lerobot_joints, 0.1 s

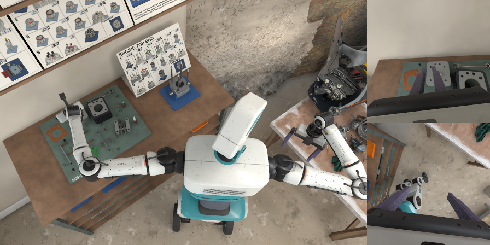R joints 74 108 -57 135 -63 105 -119, 196 -388 179, -18 10 -98, -50 -87 0, 128. L joints 77 105 -81 81 -107 52 29, 360 816 153, 42 49 -76, 73 -68 -4, 23. Torso joints 402. Base. Camera -326 169 1465, 45 1 -89, 6 -100 2
{"right_j1.pos": 74.3, "right_j2.pos": 108.4, "right_j3.pos": -57.0, "right_j4.pos": 134.6, "right_j5.pos": -63.2, "right_j6.pos": 105.1, "right_j7.pos": -119.0, "right_grip.pos": 100, "left_j1.pos": 77.1, "left_j2.pos": 105.5, "left_j3.pos": -80.9, "left_j4.pos": 80.7, "left_j5.pos": -106.7, "left_j6.pos": 51.7, "left_j7.pos": 29.4, "left_grip.pos": 18, "t1.pos": 401.6, "forward.pos": 0.0, "left.pos": 0.0, "turn_left.pos": 0.0}

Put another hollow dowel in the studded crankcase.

{"right_j1.pos": 74.3, "right_j2.pos": 108.4, "right_j3.pos": -57.0, "right_j4.pos": 134.6, "right_j5.pos": -63.2, "right_j6.pos": 105.1, "right_j7.pos": -118.9, "right_grip.pos": 100, "left_j1.pos": 75.2, "left_j2.pos": 100.6, "left_j3.pos": -85.2, "left_j4.pos": 69.4, "left_j5.pos": -105.5, "left_j6.pos": 41.8, "left_j7.pos": 29.0, "left_grip.pos": 18, "t1.pos": 401.6, "forward.pos": 0.2, "left.pos": 0.1, "turn_left.pos": 0.0}
